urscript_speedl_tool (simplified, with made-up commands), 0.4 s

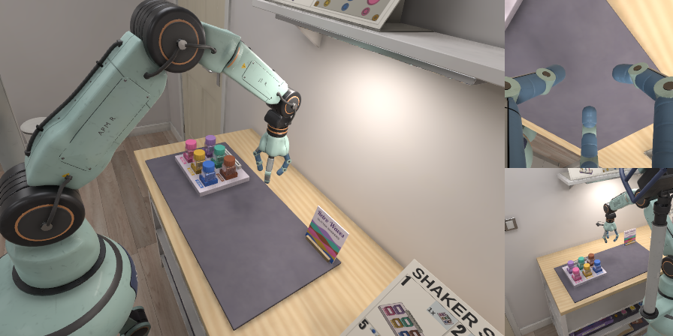R 109 528 688, -1 100 0, 74 1 -67, 56, tips 0 -36 146, 31 18 146, -31 19 146. Base. Camera 685, 6 60 80, 99 -10 0

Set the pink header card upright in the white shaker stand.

speedl(in_tool([-0.021, 0.261, -0.022, 0.00, 0.01, -1.57]), a=5)
rq_move(154)
set_thumb([0.000, 0.000, 0.000])
set_index([0.000, 0.000, 0.000])
set_middle([0.000, 0.000, 0.000])
set_base([0.000, 0.000, 0.000])
